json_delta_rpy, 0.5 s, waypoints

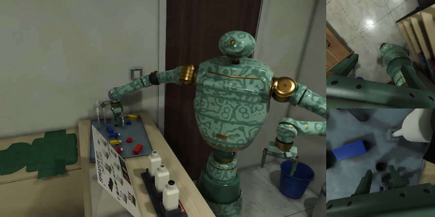R 81 -735 889, 0 0 -100, -63 -78 0, 44. L 269 282 992, 0 0 -100, 0 -100 0, 110. Base. Camera 1286 196 1694, -82 -39 -42, -44 90 1

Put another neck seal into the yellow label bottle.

{"right": {"position": {"x": 4.1, "y": -2.9, "z": -18.4}, "rotation": {"roll": -0.1, "pitch": 0.0, "yaw": 0.0}}, "left": {"position": {"x": 0.3, "y": 0.1, "z": -0.2}}, "base": {"forward": 0.0, "left": -0.1, "turn_left": 0.0}}
